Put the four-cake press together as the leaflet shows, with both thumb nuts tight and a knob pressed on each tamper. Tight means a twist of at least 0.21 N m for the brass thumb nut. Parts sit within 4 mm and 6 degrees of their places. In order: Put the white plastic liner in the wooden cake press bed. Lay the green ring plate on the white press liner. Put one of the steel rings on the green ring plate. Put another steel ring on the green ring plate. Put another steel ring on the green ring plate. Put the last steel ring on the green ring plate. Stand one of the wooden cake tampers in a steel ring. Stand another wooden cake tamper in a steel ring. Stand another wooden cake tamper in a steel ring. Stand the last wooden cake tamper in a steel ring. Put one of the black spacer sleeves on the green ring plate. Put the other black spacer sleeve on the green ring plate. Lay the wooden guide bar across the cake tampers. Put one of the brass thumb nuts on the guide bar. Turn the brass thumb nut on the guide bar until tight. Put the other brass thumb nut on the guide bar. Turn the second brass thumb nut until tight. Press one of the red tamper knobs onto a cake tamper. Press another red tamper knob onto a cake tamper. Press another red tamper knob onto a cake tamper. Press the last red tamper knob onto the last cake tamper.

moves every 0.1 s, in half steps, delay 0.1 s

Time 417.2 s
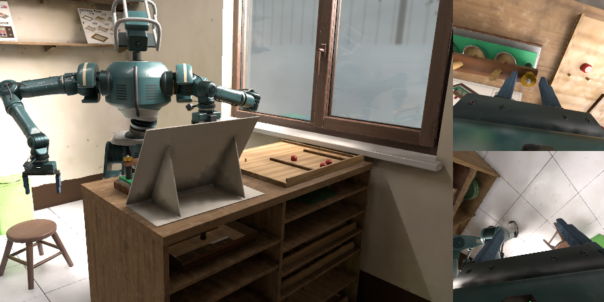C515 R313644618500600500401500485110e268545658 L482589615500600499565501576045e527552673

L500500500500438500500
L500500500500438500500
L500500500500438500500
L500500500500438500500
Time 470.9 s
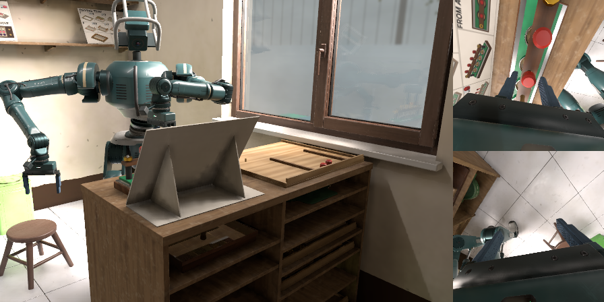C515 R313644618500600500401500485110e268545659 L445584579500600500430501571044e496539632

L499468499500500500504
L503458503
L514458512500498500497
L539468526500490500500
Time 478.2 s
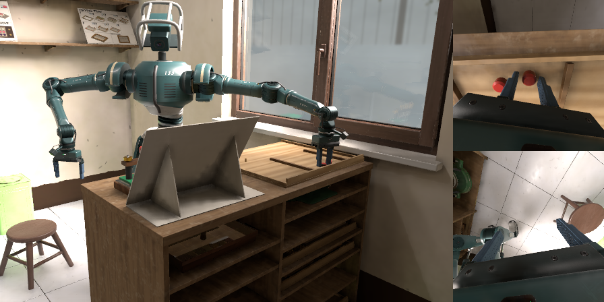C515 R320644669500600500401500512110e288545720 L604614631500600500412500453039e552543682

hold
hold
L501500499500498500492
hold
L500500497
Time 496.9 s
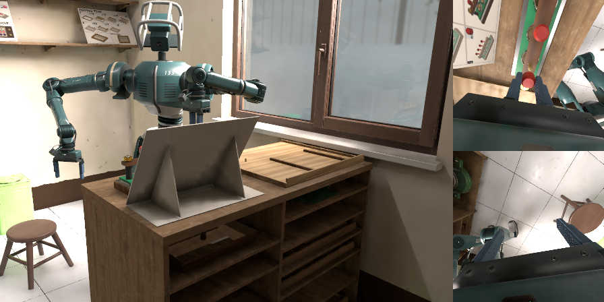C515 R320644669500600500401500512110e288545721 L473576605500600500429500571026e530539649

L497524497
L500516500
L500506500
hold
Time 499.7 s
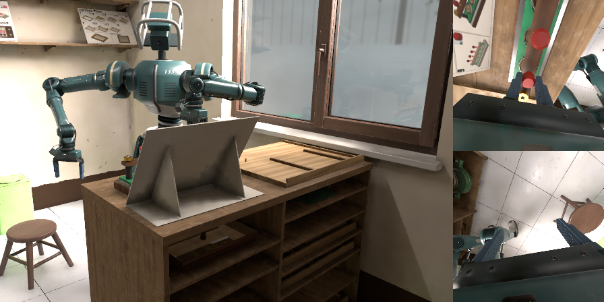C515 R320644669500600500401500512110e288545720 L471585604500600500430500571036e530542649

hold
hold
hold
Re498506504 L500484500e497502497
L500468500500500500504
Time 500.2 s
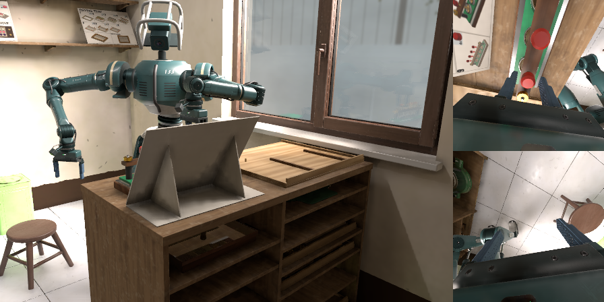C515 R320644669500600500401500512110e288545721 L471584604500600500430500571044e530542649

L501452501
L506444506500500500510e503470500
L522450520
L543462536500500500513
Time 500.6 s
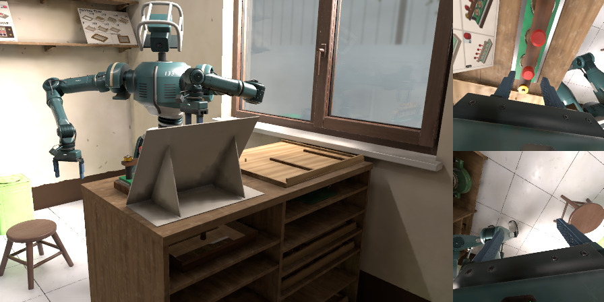C515 R320644669500600500401500512110e288546721 L472574605500600499430500571058e531537650

L560476551
L569486561501500499515
L572490564
L574490562500500500514
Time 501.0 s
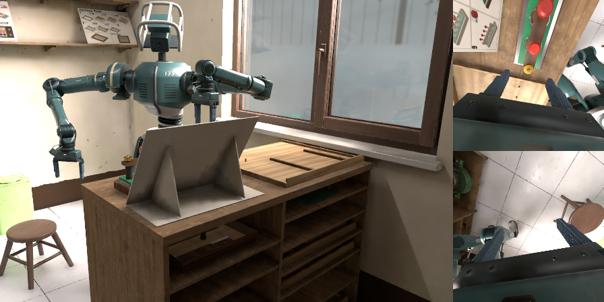C515 R320644669500600500401500512110e288546721 L485569617500600499430501571082e543536663

L575492567
L574492568501500501511
L565490562
L558488555501500499506
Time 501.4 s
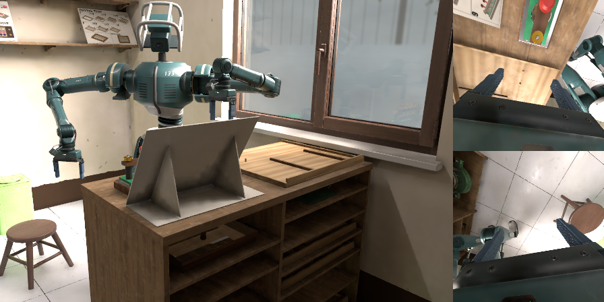C515 R320644669500600500401500512110e288546721 L501567631499600499430500571102e553535684

L547490546
L537494536
L528496526
L522496517
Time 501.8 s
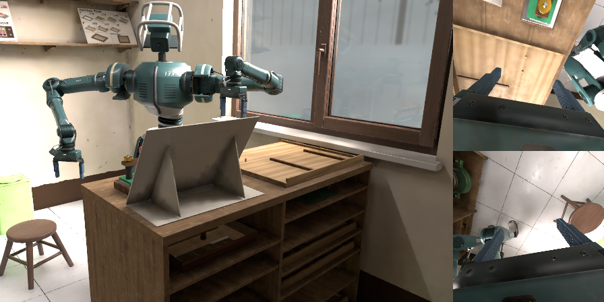C515 R320644669500600500401500512110e288546721 L509565640500600499430501571108e555534694

L511498509
hold
L500500500
hold
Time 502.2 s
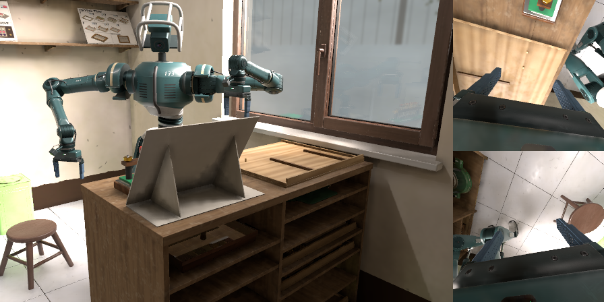C515 R320644669500600500401500512110e288546721 L512565642500600500430500571108e556533698

hold
hold
hold
hold
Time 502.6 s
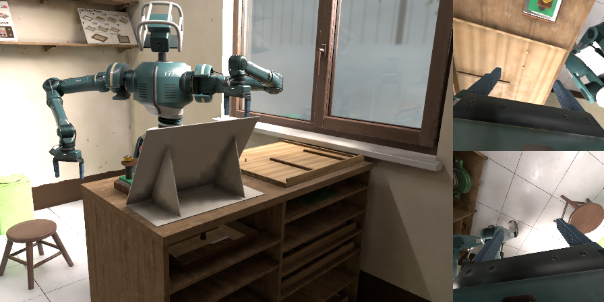C515 R320644669500600500401500512110e288546721 L512565642500600500430500571108e556533698

hold
hold
hold
hold
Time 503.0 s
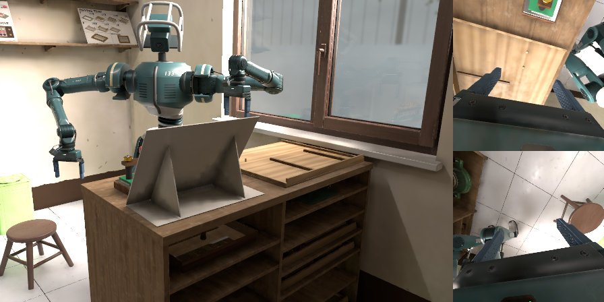C515 R320644669500600500401500512110e288546721 L512565642500600500430500571108e556533698

done
